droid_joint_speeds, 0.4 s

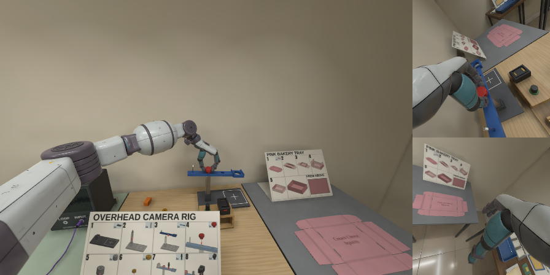R joints 34 94 15 101 91 -75 13, 619 -607 1246, 0 0 -100, 100 0 0, 119, tips 21 -13 152, 30 130 154, 6 130 155. L joints 116 51 -86 73 111 -65 -41, 862 320 1052, -1 1 -100, -53 85 1, 31, tips 22 -31 153, 29 -82 155, 5 -83 153. Torso joints 449. Base. Head 25 17. Camera 216 39 1451, 87 40 -30, 42 -91 0

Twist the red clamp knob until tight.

[0.00, 0.00, 0.00, 0.00, 0.00, 0.00, 0.00, 0.00, 0.000, 0.000, 0.000, 0.000, 0.000, 0.000, 0.000, 0.000, 0.000, 0.00, 0.00, -0.01, 0.01, -0.03, 0.03, 0.05, 0.74, -0.002, 0.037, 0.008, -0.001, -0.025, 0.005, -0.001, -0.006, 0.001, 0.000, 0.000, 0.000, 0.000, 0.00, 0.00]
